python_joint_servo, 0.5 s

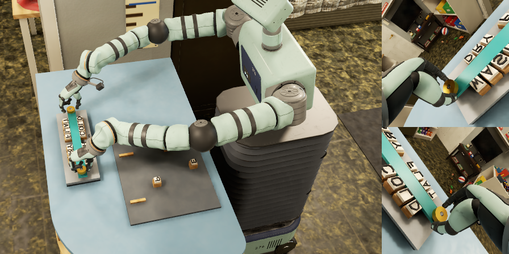R joints 84 35 -60 50 80 -62 39, 743 -153 56, 1 0 -100, 98 22 1, 22, tips 13 15 104, 13 63 105, 6 36 63. L joints 97 35 -91 51 91 -53 57, 741 137 57, 0 0 -100, -100 6 0, 15, tips 10 -20 104, 13 -58 105, 5 -37 59. Torso joints 182. Base. Camera 764 1157 1308, -25 -65 -72, -96 28 8
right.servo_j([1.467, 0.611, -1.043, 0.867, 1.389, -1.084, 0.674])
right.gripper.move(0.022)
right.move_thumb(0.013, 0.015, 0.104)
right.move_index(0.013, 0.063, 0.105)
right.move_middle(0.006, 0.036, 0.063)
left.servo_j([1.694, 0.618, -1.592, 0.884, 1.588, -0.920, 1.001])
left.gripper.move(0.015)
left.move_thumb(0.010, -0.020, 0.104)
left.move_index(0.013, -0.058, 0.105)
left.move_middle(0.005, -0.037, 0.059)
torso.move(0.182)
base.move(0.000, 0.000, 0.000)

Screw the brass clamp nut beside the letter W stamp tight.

right.move_thumb(0.012, 0.015, 0.104)
right.move_middle(0.006, 0.037, 0.062)
left.gripper.move(0.000)
left.move_thumb(0.004, -0.035, 0.102)
left.move_index(0.021, -0.044, 0.102)
